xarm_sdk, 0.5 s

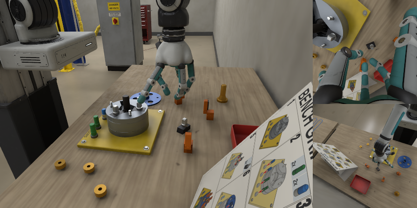R 556 -128 134, 1 -2 -100, 94 -35 2, 25, tips 0 -21 146, 111 -36 131, 12 16 146, -12 17 146, -112 -36 129. Base. Camera 626 -696 392, -19 87 -46, 98 20 -4
arm.set_servo_cartesian([555.7, -127.8, 133.6, 179.1, 1.0, 69.3])
arm.set_gripper_position(136)
arm.move_thumb(0.0, -20.8, 146.3)
arm.move_index(111.4, -36.0, 130.6)
arm.move_middle(11.9, 16.4, 146.1)
arm.move_ring(-12.2, 16.9, 146.2)
arm.move_little(-112.4, -36.4, 129.5)
base.move(0.0, 0.0, 0.0)

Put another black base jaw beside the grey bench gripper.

arm.set_servo_cartesian([440.8, -161.2, 150.3, 179.8, 0.3, 45.4])
arm.move_index(113.1, -36.4, 128.7)
arm.move_middle(12.3, 16.8, 146.2)
arm.move_ring(-12.6, 16.9, 146.5)
